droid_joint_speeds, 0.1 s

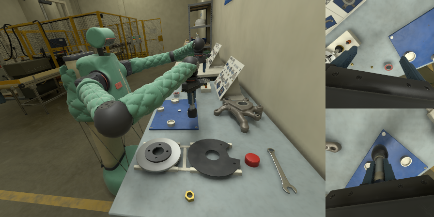R joints 92 49 -84 117 -86 96 -73, 686 -177 160, 0 0 -100, -62 -78 0, 20. L joints 90 49 -74 110 95 -104 18, 726 224 220, 0 0 -100, -69 -73 0, 110. Torso joints 550. Base. Camera 729 -973 535, -24 86 -45, 97 21 -12

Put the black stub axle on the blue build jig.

[-0.02, -0.23, 0.02, 0.18, 0.02, -0.01, 0.41, 1.00, 0.00, 0.00, 0.00, 0.00, 0.00, 0.00, 0.00, 0.00, -0.001, 0.000, 0.000, 0.00]
